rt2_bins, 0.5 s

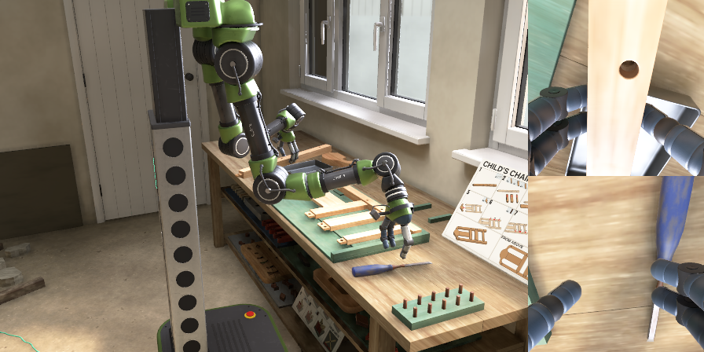R 464 -479 101, -1 0 -100, -7 100 0, 52, tips 0 -35 145, 12 34 147, -12 34 146. L 442 486 100, 10 5 -99, -43 90 0, 29, tips 0 23 144, 12 -24 146, -12 -24 146. Base. Camera -213 -1642 774, 23 92 -32, 97 -25 -3

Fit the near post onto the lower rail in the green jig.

0 128 128 128 128 128 128 150 128 128 128 128 128 128 128 128 128 137 78 130 128 128 76 226 128 128 128 128 128 128 128 128 128 128 128 128
